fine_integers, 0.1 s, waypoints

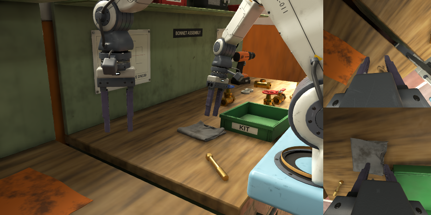R 683 -225 921, 4 22 -98, -21 -95 -22, 38. L 680 250 1011, 0 0 -100, -71 -71 0, 41. Camera 245 647 1237, 59 -75 -29, -79 -62 1
68287,-22496,92094,-29035,3081,-238,3786,67997,24991,101110,29004,-12052,-64,4060

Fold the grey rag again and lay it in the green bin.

68404,-21725,92161,-30163,3211,-203,4086,68005,24998,101130,28955,-12154,-40,4060
